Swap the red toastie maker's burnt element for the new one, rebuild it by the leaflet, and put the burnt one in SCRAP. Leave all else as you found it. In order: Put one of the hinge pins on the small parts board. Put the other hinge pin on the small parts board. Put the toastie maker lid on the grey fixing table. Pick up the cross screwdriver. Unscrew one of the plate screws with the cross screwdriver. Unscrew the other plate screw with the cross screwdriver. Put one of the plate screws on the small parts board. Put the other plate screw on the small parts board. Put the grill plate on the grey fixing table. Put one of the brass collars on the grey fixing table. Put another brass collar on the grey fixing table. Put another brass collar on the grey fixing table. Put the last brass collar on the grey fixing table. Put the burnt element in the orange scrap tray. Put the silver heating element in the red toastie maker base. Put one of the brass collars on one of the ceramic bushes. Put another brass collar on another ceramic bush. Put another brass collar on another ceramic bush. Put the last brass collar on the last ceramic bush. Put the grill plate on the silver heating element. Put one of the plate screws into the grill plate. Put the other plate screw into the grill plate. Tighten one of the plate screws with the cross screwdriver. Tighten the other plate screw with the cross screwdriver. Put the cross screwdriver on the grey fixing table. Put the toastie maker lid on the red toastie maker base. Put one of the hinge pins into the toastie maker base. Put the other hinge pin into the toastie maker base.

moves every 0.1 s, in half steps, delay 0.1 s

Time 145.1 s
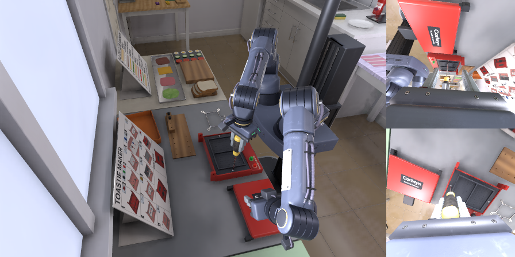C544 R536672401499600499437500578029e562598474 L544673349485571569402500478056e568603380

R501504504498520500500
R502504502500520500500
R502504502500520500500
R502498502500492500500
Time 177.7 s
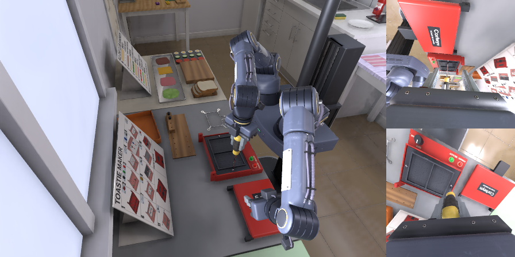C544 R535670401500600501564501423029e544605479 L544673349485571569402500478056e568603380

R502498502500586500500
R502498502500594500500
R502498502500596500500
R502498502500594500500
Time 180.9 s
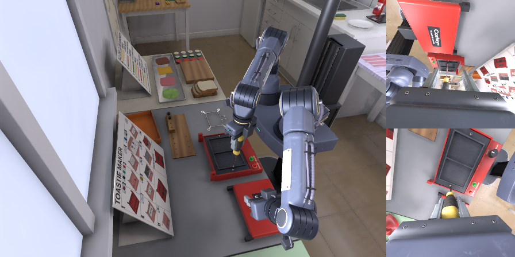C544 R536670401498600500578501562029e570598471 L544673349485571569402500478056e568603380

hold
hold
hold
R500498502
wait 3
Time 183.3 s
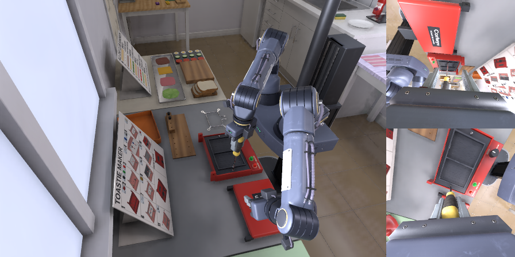C544 R535671400498600500578501562029e570598470 L544673349485571569402500478056e568603380

R502506502
hold
R502506502
R502508502500488500500
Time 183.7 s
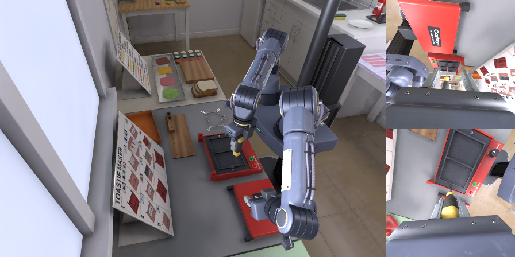C544 R535672400498600500578501562029e570598470 L544673349485571569402500478056e568603380

R502508502500464500500
R502508502500446500500
R502508502500438500500
R502508502500438500500
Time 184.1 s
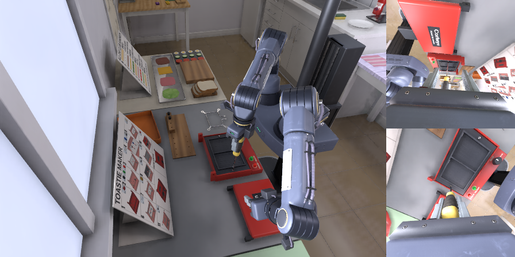C544 R535672400498600500559501581029e568598471 L544673349485571569402500478056e568603380

R500506502500438498500
R500506502500438498500
R501508506498438500500
R501506506498438500500
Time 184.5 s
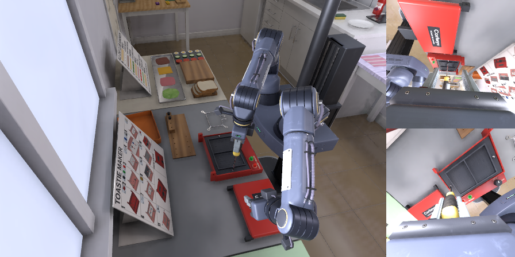C544 R535672400499600500520500598029e565598472 L544673349485571569402500478056e568603380

R502506502500438500500
R502508500502438500500
R502508502500436500500
R502508502500436500500
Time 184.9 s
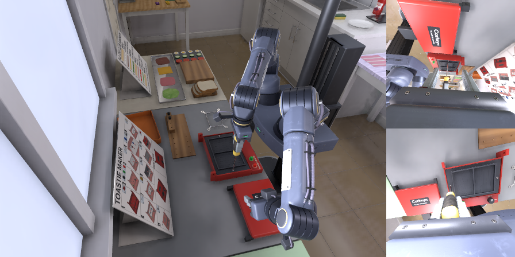C544 R535672400499600499477500597029e562598474 L544673349485571569402500478056e568603380

R502508502500438500500
R501508504500438500500
R501508506498438500500
R501508504500436500500
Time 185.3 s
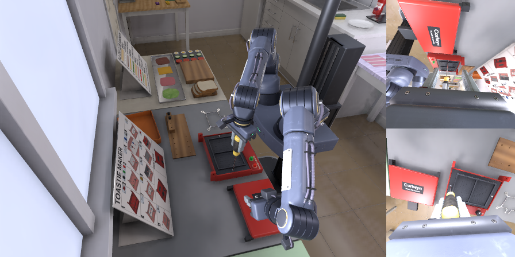C544 R536672401499600499438501579029e559598475 L544673349485571569402500478056e568603380

R501508504500436500500
R501506504500438500500
R501508504500440500500
R502508500502438500500
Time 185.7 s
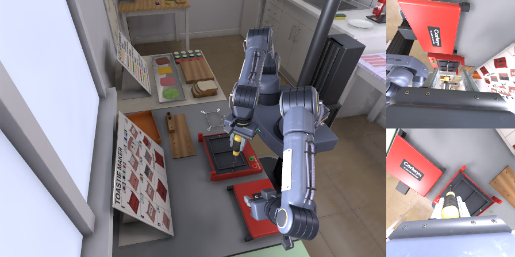C544 R536671401500600498411501545029e557598476 L544673349485571569402500478056e568603380

R502508500502438500500
R501506504500438500500
R503508505500438500500
R501508504500438500500
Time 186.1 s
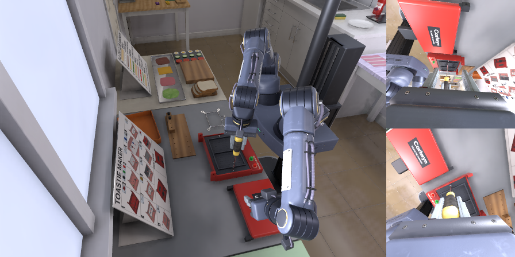C544 R536671401500600499400500504029e554599477 L544673349485571569402500478056e568603380

R501508504500436500500
R501508504500436500500
R501508504500438500500
R501508504500438500500
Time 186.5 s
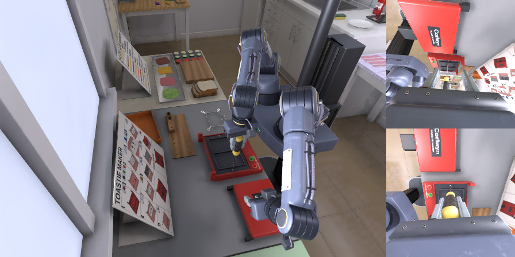C544 R535671401501600499408500460029e552600477 L544673349485571569402500478056e568603380

R501508504500438500500
R501508504500438500500
R502508500502438500500
R502508500502438500500
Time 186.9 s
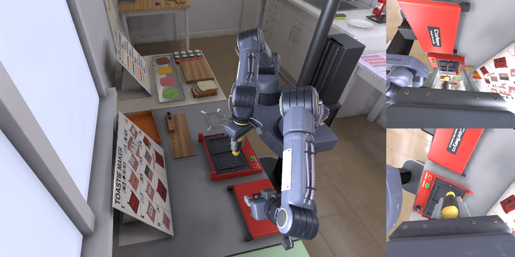C544 R535671401501600499433500426029e549602478 L544673349485571569402500478056e568603380

R501508504500438500500
R501508506498438500500
R501506504500436500500
R501508504500436500500
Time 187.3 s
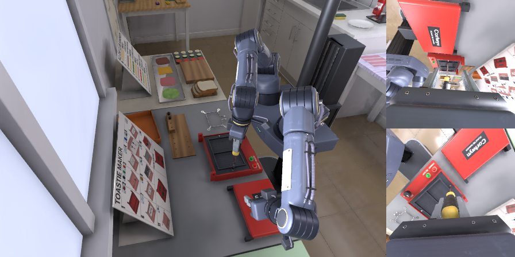C544 R535671401501600500470500404029e547603478 L544673349485571569402500478056e568603380

R501508504500438500500
R501508504500440500500
R502508500502438500500
R501508504500438500500
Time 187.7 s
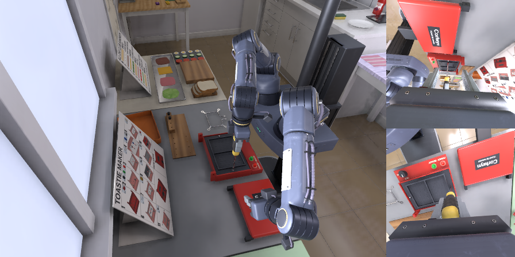C544 R535671401501600500513500401029e545604478 L544673349485571569402500478056e568603380

R501508504500436500500
R501506504500438500500
R502506500502436500500
R501502504500452500500
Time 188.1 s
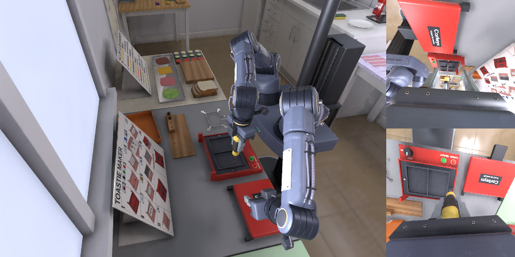C544 R535671401500600501554501416029e544606478 L544673349485571569402500478056e568603380

R501496504500480500500
R502494502500500500500
R501494504500508500500
R502496502500508500500
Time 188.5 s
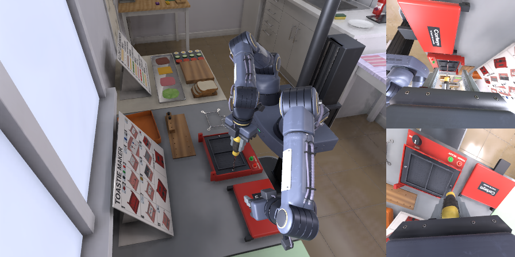C544 R535671401500600501565501424029e543606478 L544673349485571569402500478056e568603380

R502496502
R502494502
R503494505
R502494502
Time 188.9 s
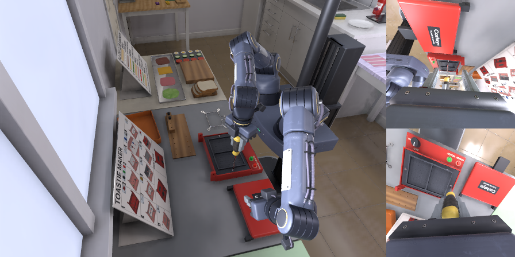C544 R535670401500600501562501422029e544605478 L544673349485571569402500478056e568603380

R502496502
hold
hold
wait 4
R502498502500520500500
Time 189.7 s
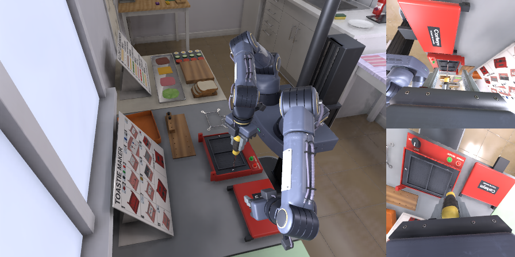C544 R535670401500600501563501422029e544605478 L544673349485571569402500478056e568603380

R501498506498556500500
R501498504498586500500
R502498502500594500500
R504498503500596500500
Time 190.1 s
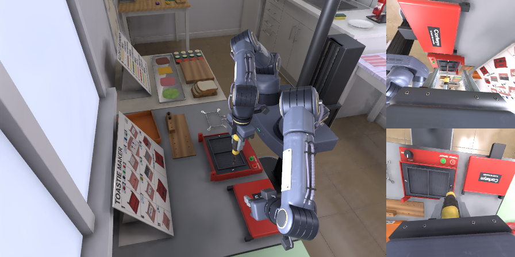C544 R535670401501600500525500403029e546603479 L544673349485571569402500478056e568603380

R501498504500596500500
R501498504500596500500
R502498500500598500500
R502498500500596500500
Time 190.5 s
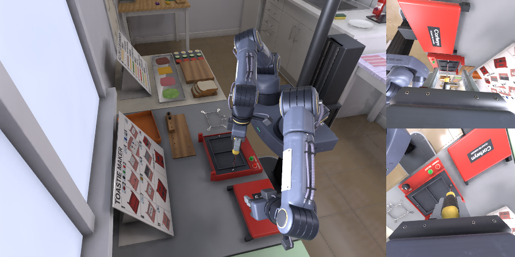C544 R535670402501600500459500409029e549601478 L544673349485571569402500478056e568603380

R502498502500596500500
R501498504500596500500
R502498502500598500500
R502498502500596500500
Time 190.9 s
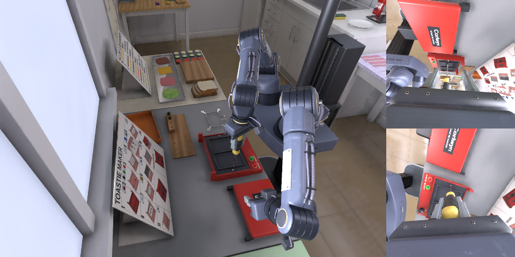C544 R535670401501600499410500456029e552600477 L544673349485571569402500478056e568603380

R502498502500596500500
R502498502500596500500
R502498502500596500500
R502498502500596500500
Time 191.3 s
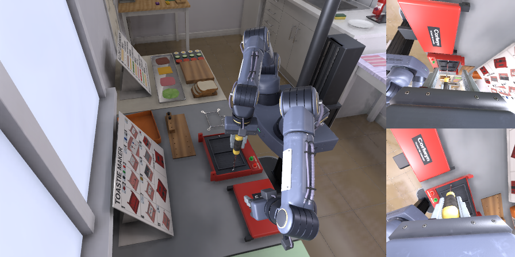C544 R535670401500600499403500523029e556598476 L544673349485571569402500478056e568603380

R501498504498596500500
R501496504498596500500
R502496502500598500500
R502498502500594500500
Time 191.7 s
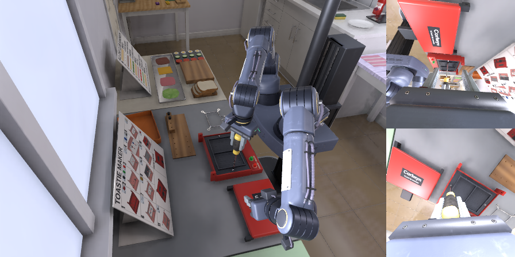C544 R536670401500600498439501579029e561597475 L544673349485571569402500478056e568603380

R502498502500596500500
R500498502500596500500
R502498502500596500500
R502498502500596500500
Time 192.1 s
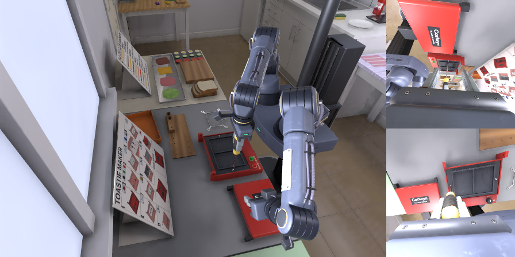C544 R535670400499600499502501600029e565597473 L544673349485571569402500478056e568603380

R502498502500594500500
R500498502500596500500
R503498505498596502500
R503496505498576502500
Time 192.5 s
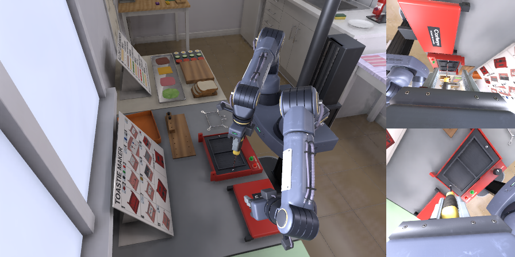C544 R535670400499600500564500577029e569598471 L544673349485571569402500478056e568603380

R502496502500540500500
hold
R500500502500500500500
hold
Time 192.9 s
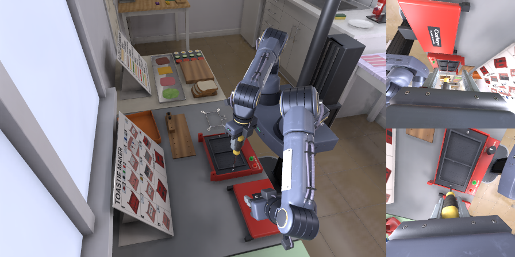C544 R535670400499600500582501557029e569598471 L544673349485571569402500478056e568603380

hold
hold
hold
R501500504
R501502504
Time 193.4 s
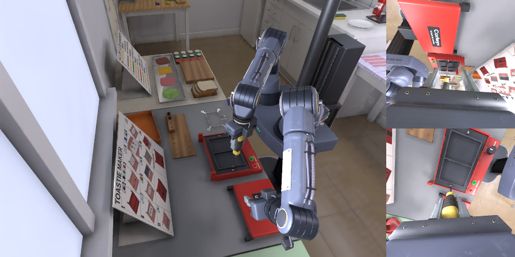C544 R535670401499600500582501557029e570598471 L544673349485571569402500478056e568603380

R502504502
R502504502
R502504502
R502504502
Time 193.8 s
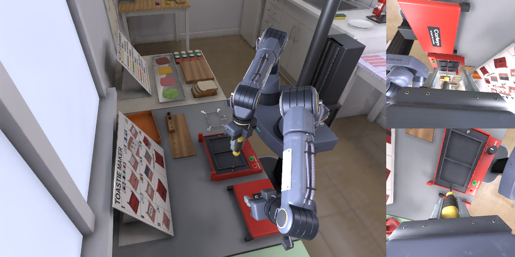C544 R535671400499600500582501557029e569598471 L544673349485571569402500478056e568603380

R502504502
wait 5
R502506502
hold
R502508502
R502508502500498500500
R502508502500478500500
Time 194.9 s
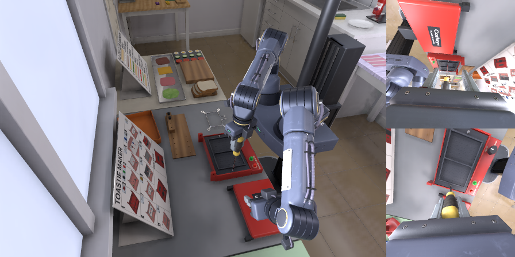C544 R535671400499600500582501558029e569599470 L544673349485571569402500478056e568603380

R501506504500454500500
R501506504500440500500
R501506504500438500500
R501508504500438500500
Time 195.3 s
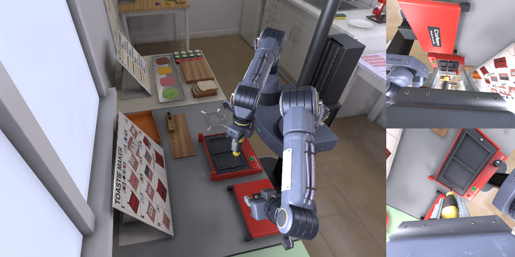C544 R535671400498600500555501583029e567598472 L544673349485571569402500478056e568603380

R501508504500440500500
R501508504500438500500
R501508504500438500500
R501508504500438500500
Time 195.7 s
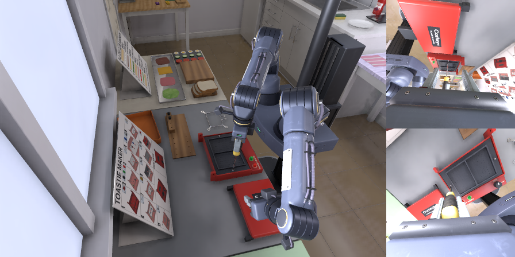C544 R535671401499600499516501599029e565597473 L544673349485571569402500478056e568603380

R502508500502438500500
R502508500502436500500
R501508504500438500500
R501508506498438500500
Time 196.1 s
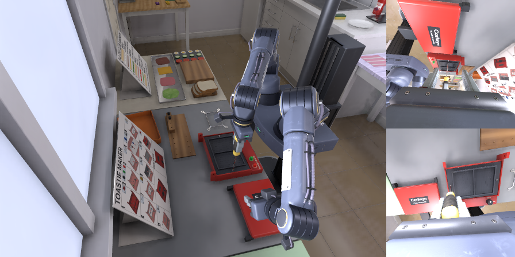C544 R536671400499600499472501596029e562598474 L544673349485571569402500478056e568603380

R501508504500438500500
R502508500502438500500
R502508502502438500500
R501508504500438500500
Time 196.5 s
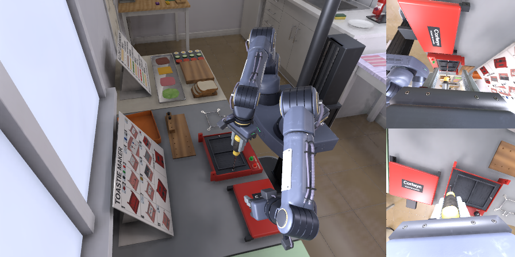C544 R536671401499600499435500576029e559598475 L544673349485571569402500478056e568603380

R501508504500438500500
R499506504500438498500
R501508504500438500500
R501508504500438500500
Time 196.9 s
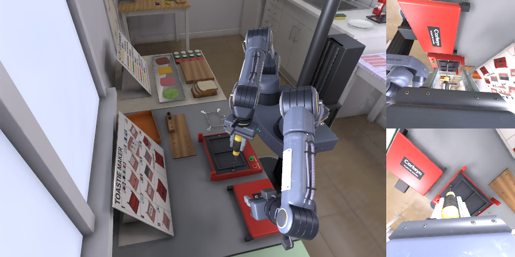C544 R536671401500600499409501541029e556598476 L544673349485571569402500478056e568603380

R501508504500438500500
R501508504500438500500
R501508504500438500500
R501508504500438500500
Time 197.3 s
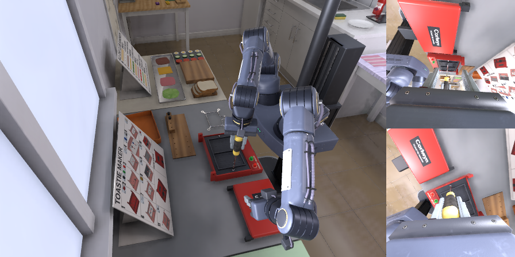C544 R536671401500600498400500499029e554599477 L544673349485571569402500478056e568603380

R502508502502436500500
R502508502502438500500
R501508504500440500500
R501508504500440500500
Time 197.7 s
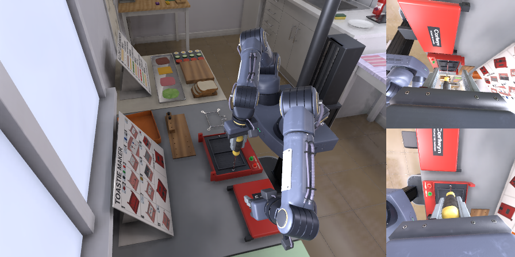C544 R535671401501600499410500457029e551600477 L544673349485571569402500478056e568603380

R501508504500438500500
R501508504500436500500
R501508504500438500500
R501508504500440500500
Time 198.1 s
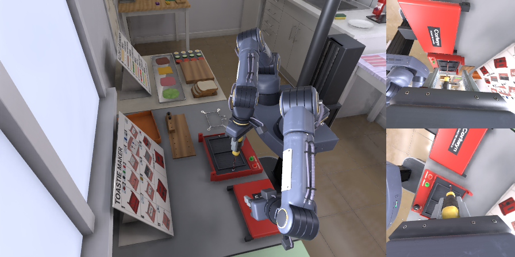C544 R535671401501600499436500423029e549601478 L544673349485571569402500478056e568603380

R502508502502438500500
R501506504500438500500
R501508504500438500500
R501508504500438500500
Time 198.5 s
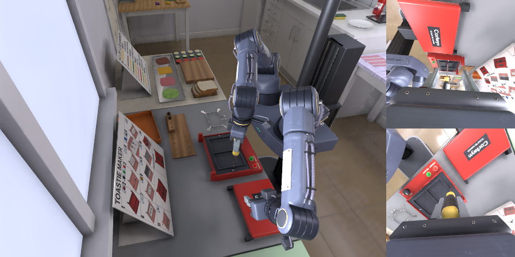C544 R535671401501600500475500403029e547603478 L544673349485571569402500478056e568603380

R502506502502438500500
R501508504500438500500
R501508504500438500500
R501508504500438500500
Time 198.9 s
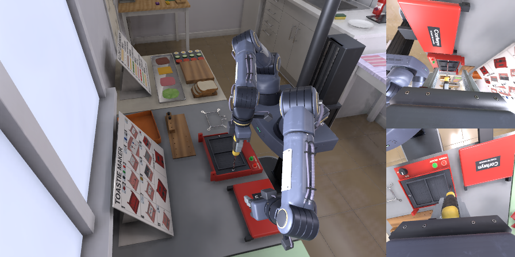C544 R535671401500600500518500402029e545604479 L544673349485571569402500478056e568603380

R502508502502438500500
R501508504500438500500
R501506504500442500500
R501498504
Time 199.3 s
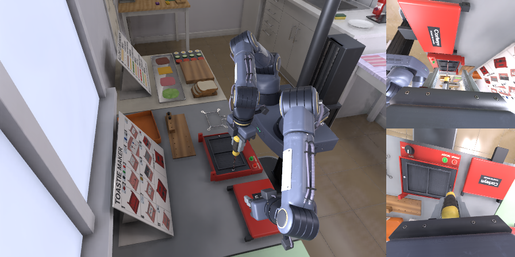C544 R535671401500600500557500418029e543605479 L544673349485571569402500478056e568603380

R501496504500490500500
R501494504500506500500
R501494504500508500500
R501494504500506500500
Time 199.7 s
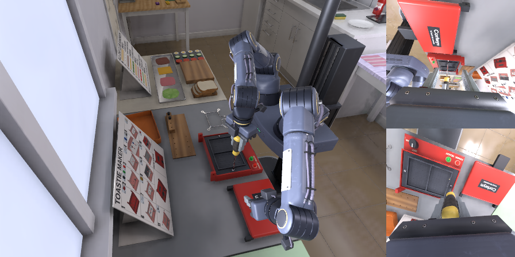C544 R535671401500600500558500419029e543605479 L544673349485571569402500478056e568603380

R502494502
R502494502
R502494502
hold
